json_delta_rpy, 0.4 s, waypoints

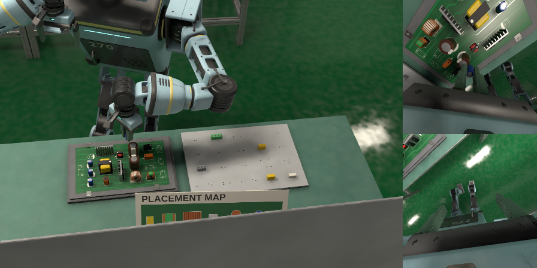R 269 -129 1149, 0 0 -100, 0 -100 0, 110. L 462 150 958, 0 0 -100, -56 -83 0, 14. Base. Camera 1500 529 2267, -64 -8 -76, -19 98 6

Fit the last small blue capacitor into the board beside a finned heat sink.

{"right": {"position": {"x": 0.0, "y": -0.1, "z": 0.4}, "rotation": {"roll": 0.1, "pitch": 0.0, "yaw": 0.0}}, "left": {"position": {"x": 43.1, "y": -99.3, "z": -5.3}, "rotation": {"roll": -0.1, "pitch": -0.3, "yaw": -29.3}, "grip": 0.00}, "base": {"forward": -0.1, "left": 0.2, "turn_left": 0.0}}
